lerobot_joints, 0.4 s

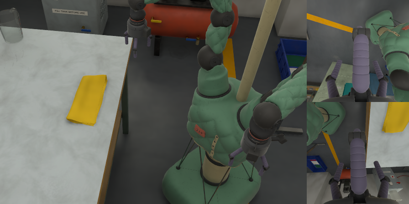R joints 24 -24 13 111 -20 71 -93, 284 -401 1036, 0 0 -100, 96 -26 0, 102. L joints 3 -8 3 112 -21 73 4, 369 302 1046, 0 0 -100, 0 -100 0, 102. Torso joints 96. Camera 1048 569 2027, -46 -50 -73, -77 64 4
{"right_j1.pos": 23.8, "right_j2.pos": -23.6, "right_j3.pos": 13.3, "right_j4.pos": 111.4, "right_j5.pos": -19.5, "right_j6.pos": 71.4, "right_j7.pos": -93.5, "right_grip.pos": 100, "left_j1.pos": 2.7, "left_j2.pos": -7.9, "left_j3.pos": 3.2, "left_j4.pos": 111.9, "left_j5.pos": -20.9, "left_j6.pos": 72.9, "left_j7.pos": 3.7, "left_grip.pos": 100, "t1.pos": 95.5}

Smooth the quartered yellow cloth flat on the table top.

{"done": true}
